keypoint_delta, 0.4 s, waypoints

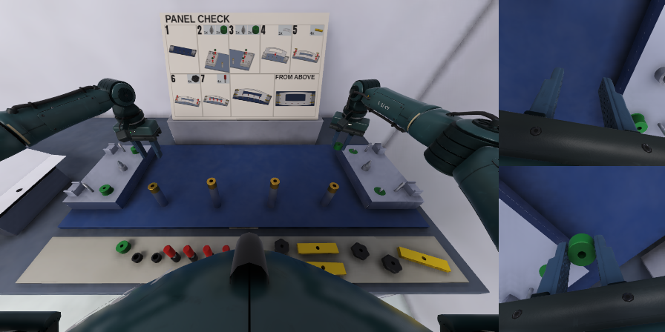R 349 411 513, 1 100 -1, -85 1 53, 28. L -338 383 431, 0 100 0, -100 0 0, 42. Base. Head 0 46. Camera 494, 0 72 70, 100 0 0

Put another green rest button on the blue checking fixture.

R500500500476500514524499485 L500500500 B513456502
